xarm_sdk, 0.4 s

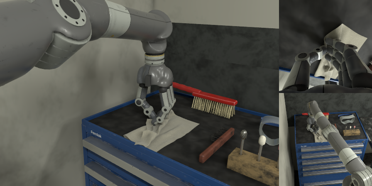R 292 -754 984, -1 -5 -100, -95 -31 3, 0, tips 0 -7 172, 30 8 177, 0 12 177, -30 9 176. Camera -162 -140 1321, 61 -72 -32, -76 -65 1
arm.set_servo_cartesian([291.7, -754.3, 984.4, 178.6, -2.5, -71.8])
arm.set_gripper_position(0)
arm.move_thumb(0.0, -7.4, 172.5)
arm.move_index(30.3, 8.1, 176.5)
arm.move_middle(0.0, 12.3, 177.3)
arm.move_ring(-30.3, 8.9, 176.2)

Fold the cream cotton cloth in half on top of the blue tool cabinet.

arm.set_servo_cartesian([289.5, -757.5, 1003.5, 181.5, -3.3, -71.9])
arm.move_thumb(0.0, -4.7, 172.7)
arm.move_index(30.3, 6.4, 176.5)
arm.move_middle(0.0, 7.8, 176.5)
arm.move_ring(-30.3, 8.1, 176.5)
